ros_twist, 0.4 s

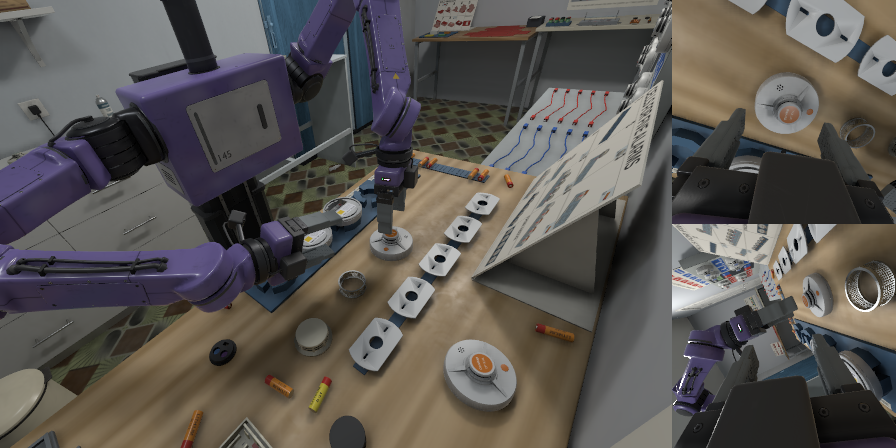R 451 -64 140, 11 96 -28, -18 -25 -95, 66. L 465 109 79, 3 -11 -99, 32 -94 11, 88. Base. Camera 770 -317 485, -59 51 -62, 72 68 -13

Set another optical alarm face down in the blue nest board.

right_twist: {linear: {x: -0.015, y: -0.011, z: 0.034}, angular: {x: 0.42, y: -0.28, z: 0.27}}
right_gripper: {position: 0.069}
left_twist: {linear: {x: 0.000, y: 0.000, z: 0.000}, angular: {x: 0.00, y: 0.00, z: 0.00}}
left_gripper: {position: 0.088}
cmd_vel: {linear: {x: 0.000, y: 0.000}, angular: {z: 0.000}}
